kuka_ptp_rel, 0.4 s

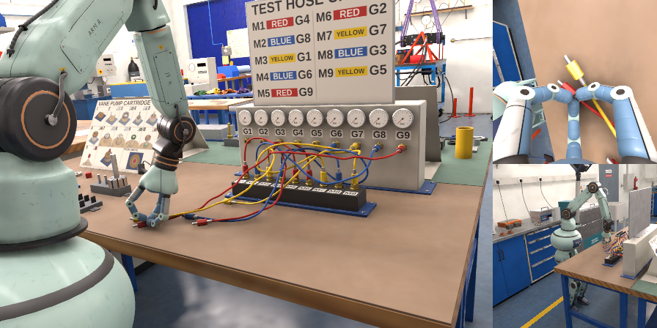R joints -11 38 121 32 34 22, 301 148 807, -31 26 -91, 70 -58 -41, 7, tips 0 -13 128, 11 4 132, -10 3 132. Torso joints 280. Base. Camera -315 -592 1179, 80 55 -25, 55 -83 -9

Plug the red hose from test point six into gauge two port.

PTP_REL {A1 -0.31, A2 -4.61, A3 1.05, A4 -2.43, A5 3.01, A6 3.33}
GRIP(0.0)
SET_thumb({thumb_x 0.0, thumb_y 1.3, thumb_z -0.2})
SET_index({index_x -1.8, index_y -1.4, index_z -1.3})
SET_middle({middle_x 1.3, middle_y -1.1, middle_z -0.4})
